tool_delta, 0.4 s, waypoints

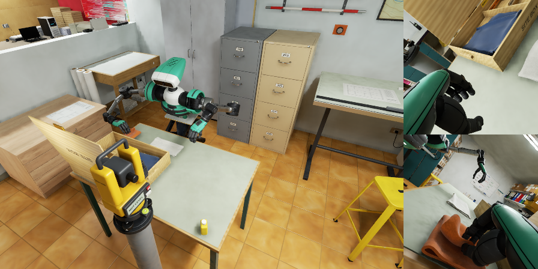R -609 1026 1463, 55 79 -28, 70 -62 -37, 3, tips 15 32 124, 22 50 125, 3 51 126, -13 49 122, -28 51 109. L -50 858 1141, -3 100 -2, 83 3 56, 41, tips 15 -19 124, 21 -74 125, 4 -75 125, -12 -75 122, -28 -78 109. Base. Camera 1862, -1 59 81, 100 1 0

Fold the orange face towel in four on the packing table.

R500487477500500500517t500495500i498518499m501517498r500516500l499517500 L500500500500500500499t500500500i500500500m500500500r500500500l500500500 B500500500
